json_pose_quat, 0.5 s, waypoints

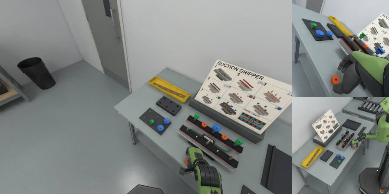R 343 -185 894, 0 0 -100, 100 -8 0, 45, tips 15 17 125, 23 76 126, 6 77 126, -10 40 66. Base. Camera 128 13 1598, 66 11 -74, 17 -99 0
{"arm": {"position": [0.343, -0.185, 0.894], "rotation": [0.000, -0.736, -0.677, 0.001], "gripper": 0.045, "thumb": [0.015, 0.017, 0.125], "index": [0.023, 0.076, 0.126], "middle": [0.006, 0.077, 0.126], "ring": [-0.010, 0.040, 0.066]}, "base": [0.000, 0.000, 0.000]}

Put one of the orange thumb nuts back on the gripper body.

{"arm": {"position": [0.340, -0.186, 0.866], "rotation": [0.000, -0.731, -0.682, 0.001], "ring": [-0.010, 0.041, 0.066]}}
